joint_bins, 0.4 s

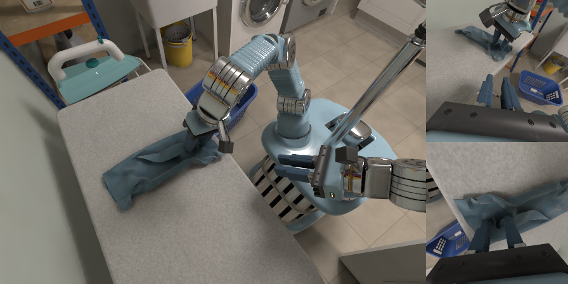R joints -26 28 7 55 -38 97 116, 560 -131 914, 29 -17 -94, 95 0 30, 32. L joints -44 -11 -18 104 19 45 133, 440 54 963, 47 -75 -47, -85 -53 0, 20. Torso joints 255. Camera 679 154 1424, -26 -44 -86, -84 54 -2

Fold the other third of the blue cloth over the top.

128 128 128 129 128 127 128 87 128 128 128 128 128 128 127 54 128
